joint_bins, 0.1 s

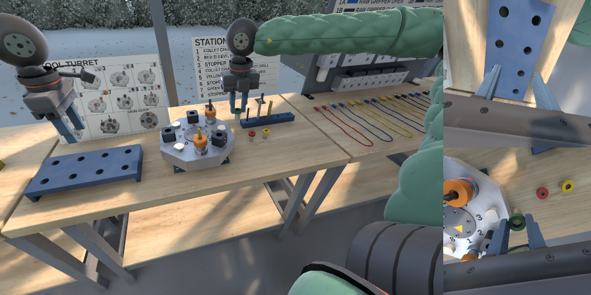R joints 126 63 -117 124 -74 87 -112, 616 -316 154, 0 -1 -100, -20 -98 1, 27. L joints 118 46 -106 119 108 -85 -30, 651 152 175, 1 0 -100, -99 17 -1, 51. Torso joints 490. Base. Camera 137 -37 457, 69 -31 -65, -41 -91 0

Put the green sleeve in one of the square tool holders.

127 119 130 126 131 125 134 2 128 128 128 128 128 128 128 118 128 128 128 128
